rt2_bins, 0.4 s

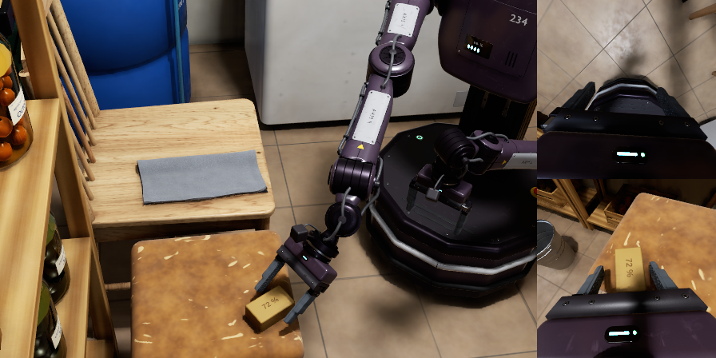R 814 -81 502, 71 -21 -67, -27 -96 0, 80. L 372 46 452, 0 0 -100, 0 -100 0, 110. Camera 1468 342 1586, -59 -41 -70, -60 80 3

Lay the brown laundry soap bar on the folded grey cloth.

0 128 126 117 128 129 128 161 128 128 128 128 128 128 0
